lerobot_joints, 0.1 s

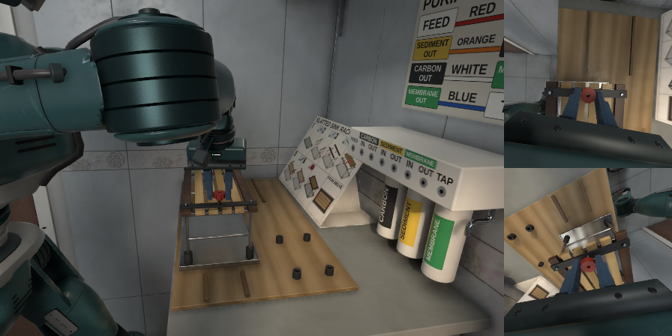R joints 98 13 -98 100 -84 69 1, 396 67 184, 3 24 -97, -100 8 -1, 27. L joints 82 65 -81 125 75 -110 141, 375 326 182, 4 35 -94, 100 -9 0, 27. Torso joints 402. Base. Camera 398 -526 432, 11 95 -31, 99 -10 3
{"right_j1.pos": 98.3, "right_j2.pos": 12.9, "right_j3.pos": -97.5, "right_j4.pos": 100.5, "right_j5.pos": -83.6, "right_j6.pos": 69.0, "right_j7.pos": 1.5, "right_grip.pos": 24, "left_j1.pos": 81.7, "left_j2.pos": 64.9, "left_j3.pos": -80.7, "left_j4.pos": 124.6, "left_j5.pos": 75.4, "left_j6.pos": -109.6, "left_j7.pos": 141.5, "left_grip.pos": 24, "t1.pos": 402.4, "forward.pos": 0.0, "left.pos": 0.0, "turn_left.pos": 0.0}

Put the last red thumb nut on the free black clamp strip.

{"right_j1.pos": 98.3, "right_j2.pos": 12.9, "right_j3.pos": -97.5, "right_j4.pos": 100.4, "right_j5.pos": -83.6, "right_j6.pos": 69.0, "right_j7.pos": 1.4, "right_grip.pos": 0, "left_j1.pos": 81.3, "left_j2.pos": 64.9, "left_j3.pos": -81.0, "left_j4.pos": 124.5, "left_j5.pos": 75.0, "left_j6.pos": -109.1, "left_j7.pos": 141.5, "left_grip.pos": 0, "t1.pos": 402.2, "forward.pos": -0.1, "left.pos": 0.1, "turn_left.pos": 0.0}
